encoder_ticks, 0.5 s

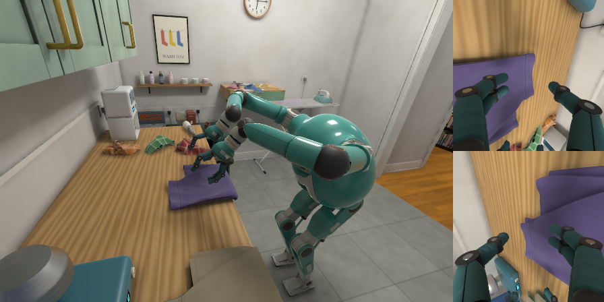R joints 133 52 -86 96 69 -75 -101, 654 -50 1012, 67 1 -74, -74 1 -67, 65, tips 0 -42 146, 12 41 146, -12 40 146. L joints 127 63 -81 101 -113 75 72, 660 128 1011, 67 0 -74, 74 0 67, 66, tips 0 42 146, 12 -41 147, -12 -41 147. Torso joints 374. Base. Camera 753 778 1433, -24 -86 -44, -97 25 3
3560,2636,1066,3144,2830,1194,899,65,0,-42,146,12,41,146,-12,40,146,3489,2763,1130,3201,767,2898,2863,66,0,42,146,12,-41,147,-12,-41,147,374,0,0,2048

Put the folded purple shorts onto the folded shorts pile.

3566,2776,1069,3438,2765,1132,1051,65,0,-41,146,12,41,146,-12,40,146,3509,2814,1127,3448,707,2979,3054,66,0,42,145,12,-41,147,-12,-41,147,373,0,0,2048
